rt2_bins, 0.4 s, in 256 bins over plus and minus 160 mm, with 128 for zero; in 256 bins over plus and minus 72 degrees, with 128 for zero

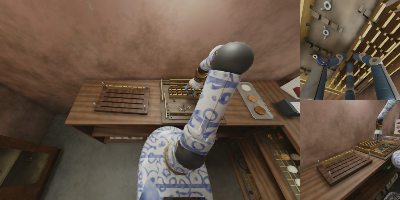R 493 -162 74, 0 0 -100, 100 0 0, 20, tips 0 -19 147, 16 9 146, -16 9 146. Base. Head 0 57. Camera 10 151 728, 54 0 -84, 0 -100 0

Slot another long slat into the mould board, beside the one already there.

0 128 128 118 128 128 128 218 128 128 128 128 128 128 128 128 128 128 128 128 128 128
